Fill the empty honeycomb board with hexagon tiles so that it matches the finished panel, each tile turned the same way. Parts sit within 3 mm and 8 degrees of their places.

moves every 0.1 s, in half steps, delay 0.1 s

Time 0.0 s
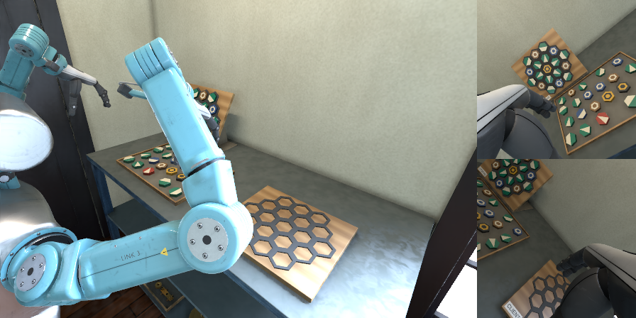C528 R477565382499600499552501586096t515488623i521606624m504606625e495568319 L381563450500600500448500414096t515512623i521394624m504394625e314558449

hold
B502497496
B506488486
B511475472
B515464460
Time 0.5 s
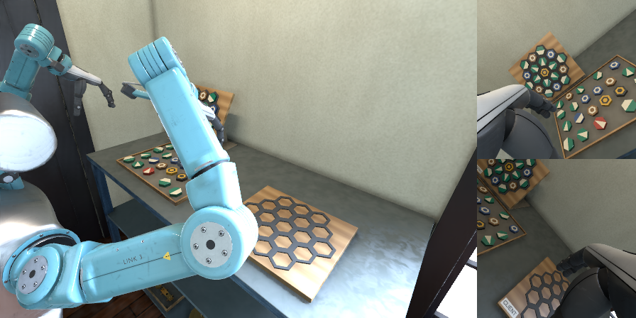C528 R482565378500600499554501584096t515488623i521606624m504606625e497568317 L388563449501600500446500416096t515512623i521394624m504394625e319558450

B518455450
B521449443
B523445439
B523444438
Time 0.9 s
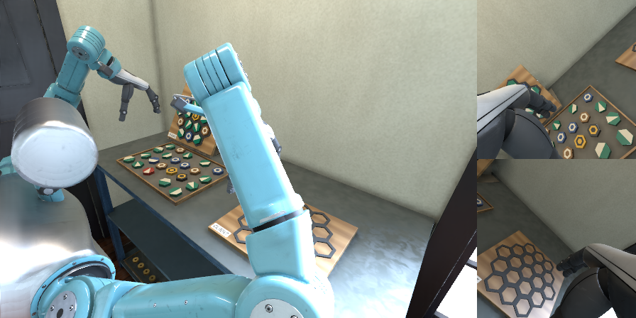C528 R513565352499600499567501574096t515488623i521606624m504606625e516568291 L432563437500600500433500426096t515512623i521394624m504394625e360558449

B521447440
B519452446
B516460455
B513470466
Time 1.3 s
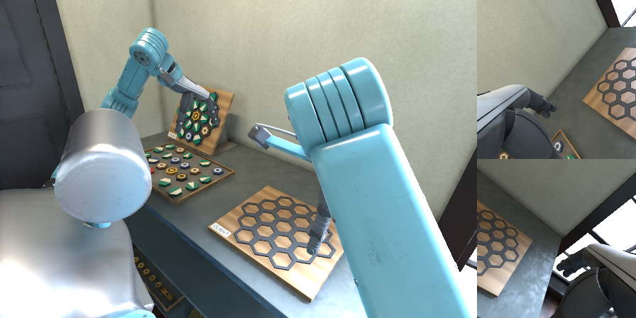C528 R542565317499600500579501561096t515488623i521606624m504606625e534568256 L477563415500600500421500439096t515512623i521394624m504394625e409558440

B508482478
B503493491
hold
hold
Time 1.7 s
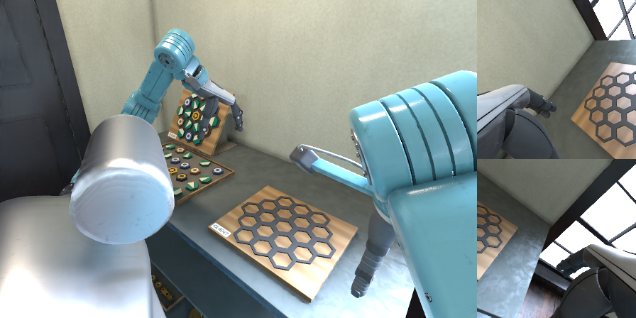C528 R549565305499600500582501557096t515488623i521606624m504606625e539568241 L490563407500600500417500444096t515512623i521394624m504394625e429558434

hold
hold
hold
hold
L494506508500502500500t500495501i500505501m500506500e482502506
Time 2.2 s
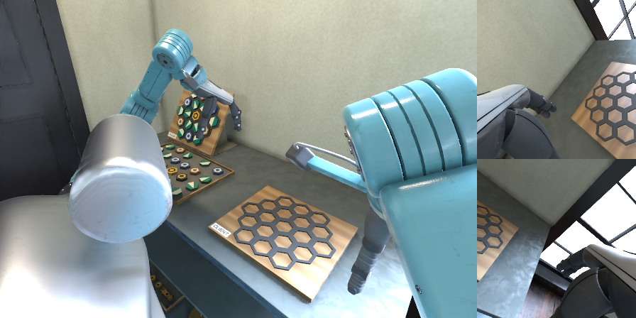C528 R548565306499600500582501557096t515488623i521606624m504606625e538568242 L489563407500600500417500444096t515512623i521394624m504394625e428558435

L484514518t500489501i500511501m500511500e464504512
L474524530500504500500t500489501i500513501m500512500
L470532536500506500500t500488500i500512500m500512500
L464542544500508500500t500488500i500511500m500512500
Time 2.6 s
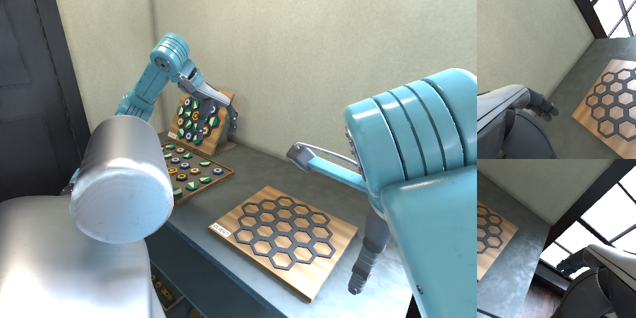C528 R548565306499600500582501557096t515488623i521606624m504606625e539568242 L487565410500600500417500445086t515504624i521403626m504402625e422560437

L458546548500510500500t500495500i500502500m500502500
L454546552500510500500t500483500i500510500m500506500
L456546554500508500500t500497500i500503500m500504500e428550519
L454546554500508502500t500488499i500508499m500506499
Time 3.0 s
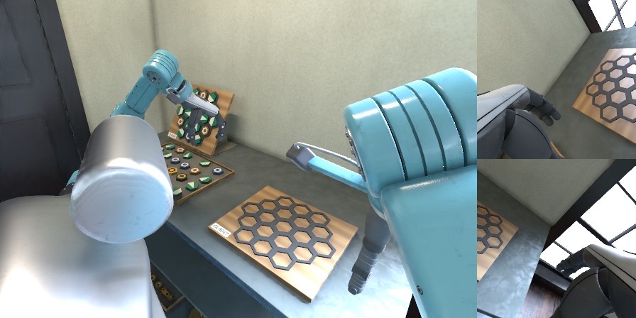C528 R548565306499600500582501557096t515488623i521606624m504606625e539568242 L478575421501600500413501451061t515490625i521415626m504413625e410571444

L452544554500510502500t500504500i500498500m500501500
L454542554500510500500
L456542554500508500500
L462540550500508500500t500503500
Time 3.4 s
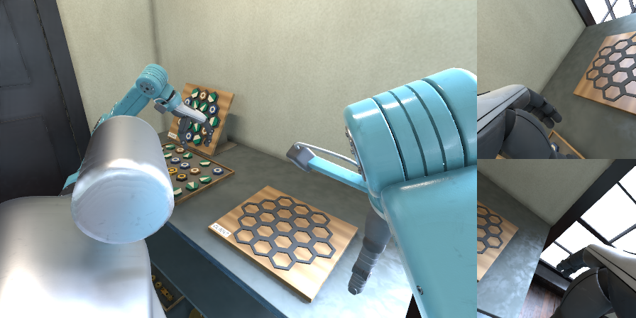C528 R548565306499600500582501557096t515488623i521606624m504606625e539569242 L469583431500600500410500456052t515485625i521419625m504417625e394582445

L468534544500508500500
L474526532
L482520522500504500500
L490510510
